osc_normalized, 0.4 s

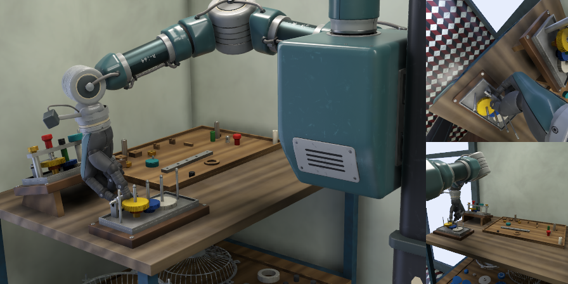R 479 101 60, -70 -18 -69, 70 1 -71, 1, tips 16 36 125, 16 58 125, 7 45 63, -10 43 56, -22 42 51. Camera -471 956 518, 62 -74 -27, -77 -64 -3

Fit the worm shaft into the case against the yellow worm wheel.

[0.000, 0.000, 0.000, 0.000, 0.000, 0.000, 0.87, -0.002, -0.047, 0.004, -0.005, 0.043, 0.005, 0.000, 0.000, 0.000, 0.000, 0.000, 0.000, 0.000, 0.000, 0.000]
